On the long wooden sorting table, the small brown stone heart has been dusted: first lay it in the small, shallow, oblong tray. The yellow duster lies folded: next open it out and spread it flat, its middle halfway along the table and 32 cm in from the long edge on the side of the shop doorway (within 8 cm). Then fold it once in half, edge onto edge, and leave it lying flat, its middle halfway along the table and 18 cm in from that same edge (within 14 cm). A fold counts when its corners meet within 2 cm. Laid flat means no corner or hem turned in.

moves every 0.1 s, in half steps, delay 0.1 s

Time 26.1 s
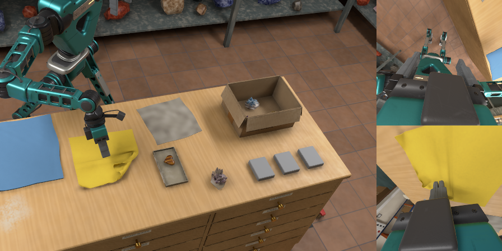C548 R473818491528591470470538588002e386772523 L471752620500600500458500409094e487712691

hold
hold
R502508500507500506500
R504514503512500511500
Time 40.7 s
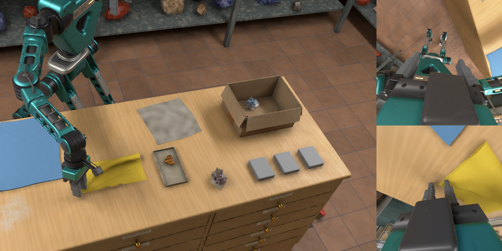C548 R455826456508598482533515593026e404773522 L471752620500600500458500409094e487712691

R510462510502490502500
R521470518501480504500
R533480529503472505500
R541488537505466505500
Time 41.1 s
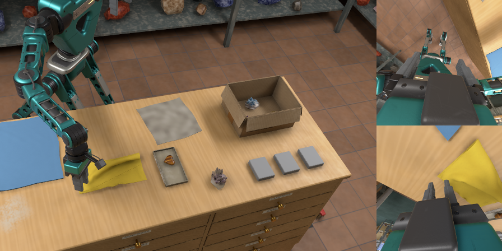C548 R458818458508598483526514596026e405770522 L471752620500600500458500409094e487712691

R545492540505464507500e528486504
R545494538505462507500
R545492538505462507500
R545494540505462507500
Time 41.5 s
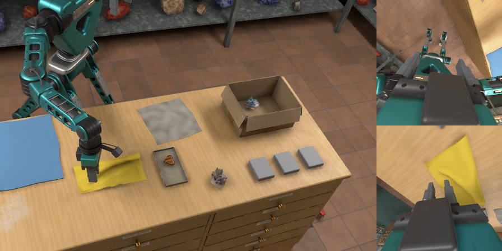C548 R467816466507599488498512599026e411768523 L471752620500600500458500409094e487712691

R545494540505462505500
R543496537503464505500
R545500531499464504500
R547502530498462502500
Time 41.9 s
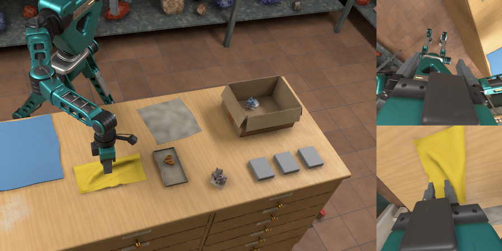C548 R477814475505600493469508595026e418767525 L471752620500600500458500409094e487712691

R549504528498462502500
R549504528496462501500
R549504528496462499500
R547504528496462499500
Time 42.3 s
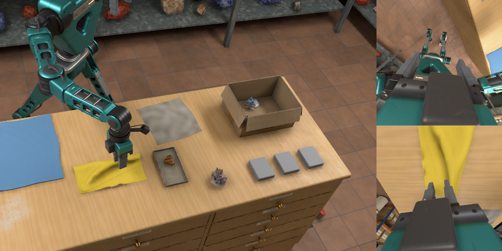C548 R488815482505600492443509582026e424767527 L471752620500600500458500409094e487712691

R547504528496462499500
R545504528498464502500
R542504525498466502500
R536504522496470499500
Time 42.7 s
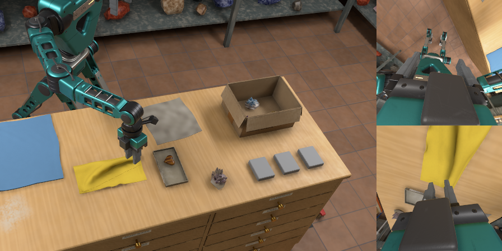C548 R498816488507599491422511561026e431767530 L471752620500600500458500409094e487712691

R529502518498478500500
R520502512498484500500
R511500506
R502500500500498500500
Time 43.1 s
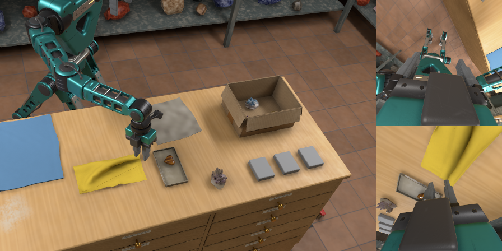C548 R505817492509599491412512546026e436767533 L471752620500600500458500409094e487712691

hold
hold
R499518496502496502500
R498536489503490505500
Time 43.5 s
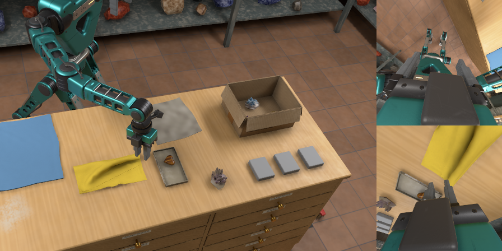C548 R505817492509599491411512545026e436767533 L471752620500600500458500409094e487712691

R500542488505488505500
R500536488503490505500
R499528494502492502500
R498520498
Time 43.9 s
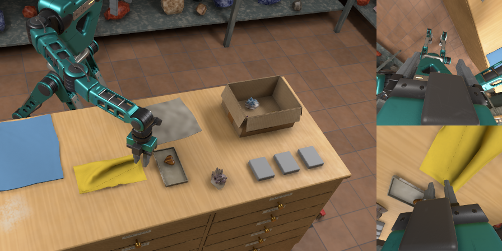C548 R505825490506600494408507538026e443771538 L471752620500600500458500409094e487712691

R498516500
R498512500
R500506500502500502500
R500506500502500502492
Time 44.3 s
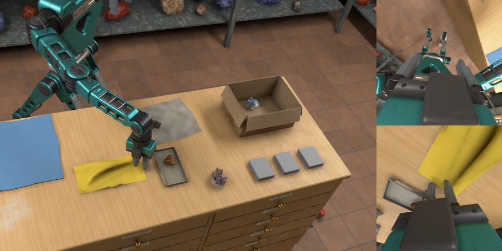C548 R504828490506600495407507536026e443773538 L471752621500600500458500409094e487712691

R496506501
R491506502500500500487
R491506502
R493506503498500500489
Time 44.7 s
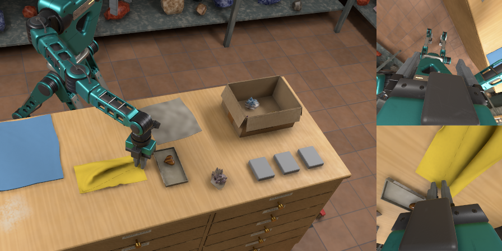C548 R503828490505600496407506536011e442773537 L471752621500600500458500409094e487712691

R491506502
R491506502
hold
hold
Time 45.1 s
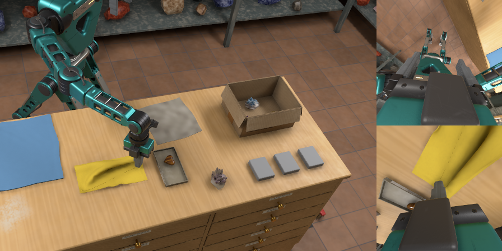C548 R502828491505600495407507536000e437773534 L471752620500600500458500409094e487712691

R499500496500500500500
R499492494498500498500
R502484492496500497500
R504480493496500497500
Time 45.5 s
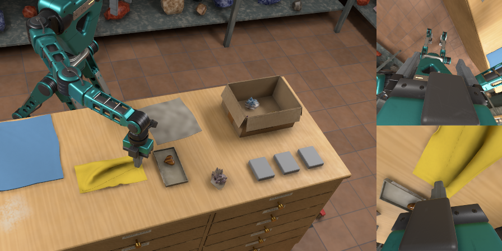C548 R502827490506600495407508536000e436773533 L471752620500600500458500409094e487712691

R503488496
R500496498
hold
hold
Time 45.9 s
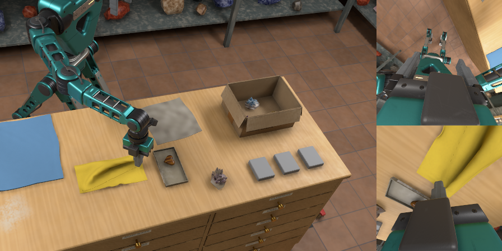C548 R502825489507599493407509536000e436771533 L471752620500600500458500409094e487712691

R506500499497492505523
R511502496494482511500
R511502496493480513500
R509502496496482511500
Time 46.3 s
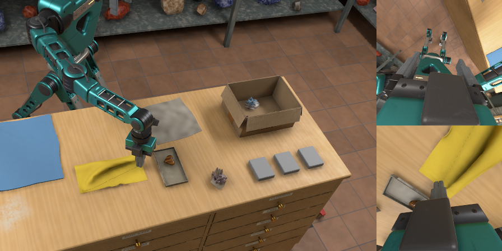C548 R504825489503600491404505528005e441771536 L471752620500600500458500409094e487712691

R504504499496486509500e566504558
R502510502
R500516500e495508495
R500516500e481508482
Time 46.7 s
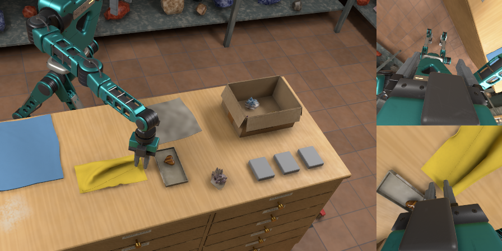C548 R504826489498599489402500520023e452772546 L471752621500600500458500409094e487712691

R500510502e485504485
R500506502
hold
hold
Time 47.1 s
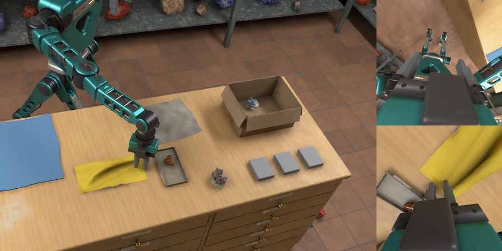C548 R504828489498599488402501520023e449773543 L471752621500600500458500409094e487712691

hold
R498506500502500502494
R494506501502500502488
R492506500501498504500
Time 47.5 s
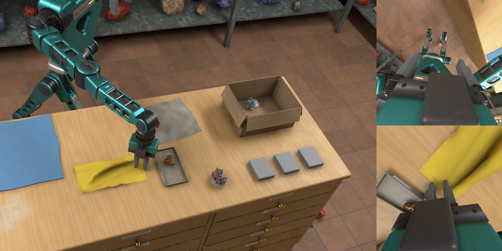C548 R504828489498599489402500520022e450773544 L471752621500600500458500409094e487712691

R492506500502500502490
R496506501
R494506501500500500495
R494506501
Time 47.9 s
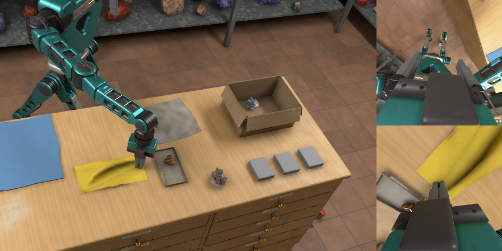C548 R503828489496599490402498520002e448773542 L471752621500600500458500409094e487712691

R496506499
hold
hold
R498500498501502496500
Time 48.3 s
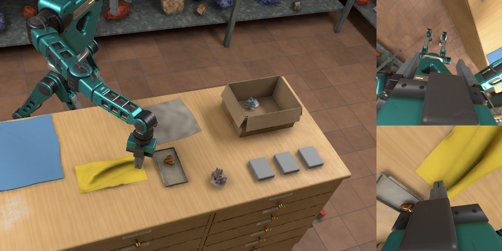C548 R502828489496599489402499519001e445773539 L471752621500600500458500409094e487712691

R499492496500504492500
R501484494500506488500
R503482495500506488500
R500488498500504492500
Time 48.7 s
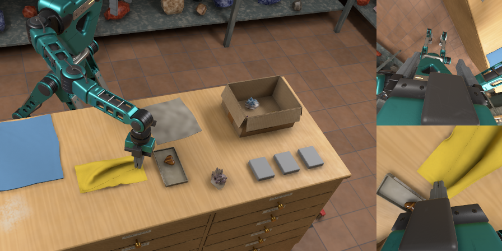C548 R502826488503599489403505523001e440772535 L471752620500600500458500409094e487712691

hold
hold
hold
hold
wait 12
